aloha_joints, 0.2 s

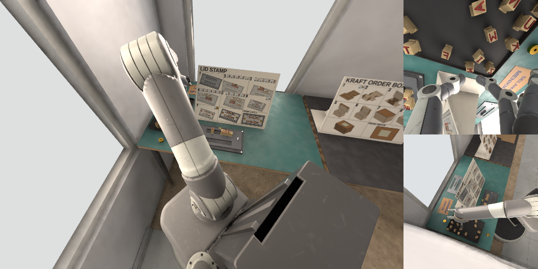R joints 1 34 -30 91 -19 67 -9, 571 -301 73, -11 -26 -96, 82 -57 6, 22, tips 0 -24 176, 30 124 157, 0 22 178, -30 123 159. Torso joints 618. Base. Head -42 54. Camera -6 107 678, 43 -40 -81, -68 -74 0
[0.025, 0.598, -0.518, 1.590, -0.329, 1.171, -0.157, 0.15, 0.000, -0.024, 0.176, 0.030, 0.124, 0.157, 0.000, 0.022, 0.178, -0.030, 0.123, 0.159, 0.618, 0.000, 0.000, 0.000, -0.741, 0.944]

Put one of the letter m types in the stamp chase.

[0.068, 0.575, -0.489, 1.611, -0.266, 1.138, -0.185, 0.18, 0.000, -0.027, 0.176, 0.030, 0.125, 0.158, 0.000, 0.025, 0.178, -0.030, 0.125, 0.157, 0.618, 0.000, 0.000, 0.000, -0.741, 0.944]
